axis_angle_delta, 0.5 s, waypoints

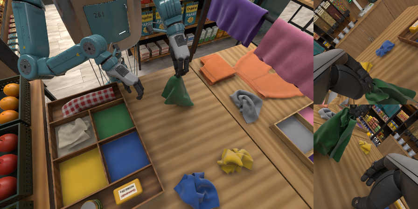R 513 -63 901, 15 7 -99, 88 44 17, 38, tips 15 20 124, 21 73 126, 4 73 126. L 560 115 974, 20 -2 -98, -97 12 -20, 0, tips 14 -43 123, 19 -55 125, 4 -52 124. Base. Camera 858 -183 1379, -44 30 -85, 52 86 4

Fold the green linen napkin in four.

right position: 0.0 0.3 0.3; rotation: 0.13 -0.16 -0.98 2.5; gripper: 3.8; thumb: 0.0 0.1 0.0; index: 0.0 0.0 0.0; middle: 0.0 -0.1 0.0
left position: 0.1 0.1 0.9; rotation: -0.02 -0.06 1.00 6.1; thumb: 0.3 -1.9 -0.9; index: 0.0 1.6 -0.7; middle: 0.0 0.5 -0.2
base: 0.0 0.0 0.0
